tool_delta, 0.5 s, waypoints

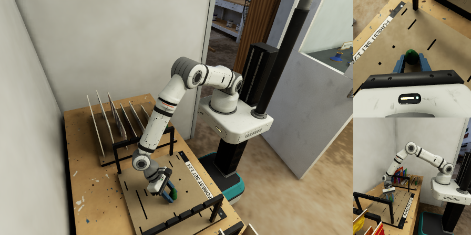R 25 783 429, 57 79 -22, -36 0 -93, 36. Base. Camera 816, 4 63 77, 100 -6 0

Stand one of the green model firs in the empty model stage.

R494500507500500500464 B500500500
